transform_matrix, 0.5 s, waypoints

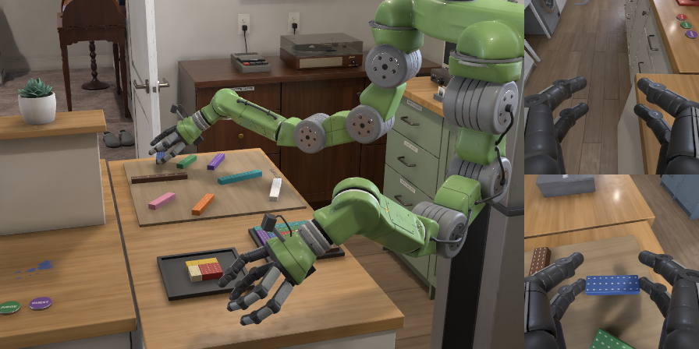R 636 -619 958, 81 -15 -57, -18 -98 1, 63, tips 18 -40 147, 18 39 147, -18 41 147, -18 -40 146. L 632 397 1038, 82 0 -58, 0 -100 0, 58, tips 18 37 147, 18 -37 147, -18 -37 147, -18 38 147. Base. Camera 855 1367 1641, -25 -90 -36, -96 27 0
right matrix: 0.563 -0.182 0.806 0.636 -0.096 -0.983 -0.154 -0.619 0.821 0.010 -0.571 0.958; gripper: 0.063; thumb: 0.018 -0.040 0.147; index: 0.018 0.039 0.147; middle: -0.018 0.041 0.147; ring: -0.018 -0.040 0.146
left matrix: 0.575 0.002 0.818 0.632 -0.001 -1.000 0.003 0.397 0.818 -0.003 -0.575 1.038; gripper: 0.058; thumb: 0.018 0.037 0.147; index: 0.018 -0.037 0.147; middle: -0.018 -0.037 0.147; ring: -0.018 0.038 0.147
base: 0.000 0.000 0.000

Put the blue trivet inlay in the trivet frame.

right matrix: 0.567 -0.149 0.810 0.656 -0.078 -0.989 -0.128 -0.513 0.820 0.010 -0.572 0.985; gripper: 0.064; index: 0.018 0.040 0.147; middle: -0.018 0.036 0.147; ring: -0.018 -0.037 0.146
left matrix: 0.575 0.002 0.818 0.632 0.000 -1.000 0.003 0.398 0.818 -0.002 -0.575 1.037; middle: -0.018 -0.036 0.146
